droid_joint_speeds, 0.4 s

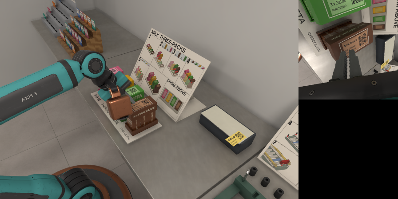R joints -11 -42 129 -16 64 106, 353 1 163, 52 -15 -84, 85 2 53, 7. Base. Camera 80 -555 694, 42 64 -64, 84 -54 0

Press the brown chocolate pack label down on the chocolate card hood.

[0.25, 0.13, -0.05, 0.33, -0.16, -0.35, 0.92, 0.000, 0.000, 0.000]
